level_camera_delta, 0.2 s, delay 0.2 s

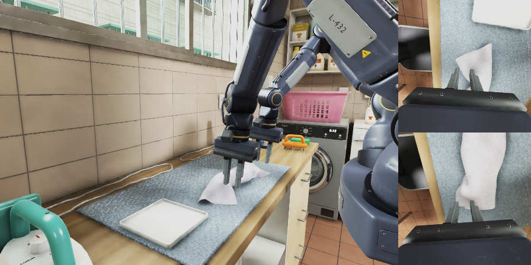R 236 245 862, -6 100 4, -85 -7 52, 26. L 94 247 637, -6 100 4, -85 -8 51, 23. Base. Camera 305, 0 17 99, 100 -1 0

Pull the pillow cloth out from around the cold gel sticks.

R509534498502500504524 L504533496502500503527 B500500500
